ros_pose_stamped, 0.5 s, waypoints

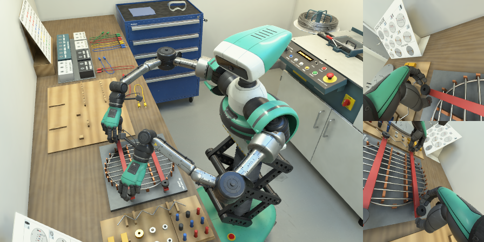R 599 -148 67, 1 -1 -100, 57 82 0, 39, tips 15 20 124, 23 74 126, 7 74 126, -10 40 66, -22 39 59. L 608 171 67, 1 -1 -100, -75 -66 0, 39, tips 15 -20 125, 24 -74 125, 6 -74 126, -10 -40 66, -21 -39 59. Base. Camera 689 890 965, -28 -73 -63, -94 35 1
right_pose: {position: {x: 0.5986, y: -0.1476, z: 0.0670}, orientation: {x: 0.296, y: 0.955, z: -0.002, w: 0.006}}
right_gripper: {position: 0.0395}
right_thumb: {thumb_x: 0.0151, thumb_y: 0.0196, thumb_z: 0.1240}
right_index: {index_x: 0.0235, index_y: 0.0741, index_z: 0.1255}
right_middle: {middle_x: 0.0066, middle_y: 0.0741, middle_z: 0.1257}
right_ring: {ring_x: -0.0097, ring_y: 0.0402, ring_z: 0.0658}
right_little: {little_x: -0.0215, little_y: 0.0386, little_z: 0.0593}
left_pose: {position: {x: 0.6077, y: 0.1709, z: 0.0674}, orientation: {x: 0.911, y: -0.413, z: 0.007, w: 0.004}}
left_gripper: {position: 0.0395}
left_thumb: {thumb_x: 0.0153, thumb_y: -0.0195, thumb_z: 0.1246}
left_index: {index_x: 0.0239, index_y: -0.0740, index_z: 0.1253}
left_middle: {middle_x: 0.0057, middle_y: -0.0740, middle_z: 0.1258}
left_ring: {ring_x: -0.0099, ring_y: -0.0403, ring_z: 0.0659}
left_little: {little_x: -0.0212, little_y: -0.0393, little_z: 0.0594}
base: {forward: 0.0000, left: 0.0000, turn_left: 0.000}

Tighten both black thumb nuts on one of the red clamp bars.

right_pose: {position: {x: 0.5993, y: -0.1480, z: 0.0650}, orientation: {x: -0.124, y: 0.992, z: -0.002, w: 0.002}}
right_gripper: {position: 0.0186}
right_thumb: {thumb_x: 0.0152, thumb_y: 0.0323, thumb_z: 0.1242}
right_index: {index_x: 0.0235, index_y: 0.0609, index_z: 0.1255}
right_middle: {middle_x: 0.0066, middle_y: 0.0613, middle_z: 0.1252}
right_ring: {ring_x: -0.0098, ring_y: 0.0402, ring_z: 0.0668}
right_little: {little_x: -0.0215, little_y: 0.0396, little_z: 0.0593}
left_pose: {position: {x: 0.6082, y: 0.1717, z: 0.0657}, orientation: {x: 1.000, y: -0.005, z: -0.002, w: 0.001}}
left_gripper: {position: 0.0184}
left_thumb: {thumb_x: 0.0154, thumb_y: -0.0319, thumb_z: 0.1242}
left_index: {index_x: 0.0239, index_y: -0.0611, index_z: 0.1253}
left_middle: {middle_x: 0.0060, middle_y: -0.0610, middle_z: 0.1251}
left_ring: {ring_x: -0.0099, ring_y: -0.0403, ring_z: 0.0669}
left_little: {little_x: -0.0211, little_y: -0.0393, little_z: 0.0604}
base: {forward: 0.0001, left: 0.0002, turn_left: 0.000}
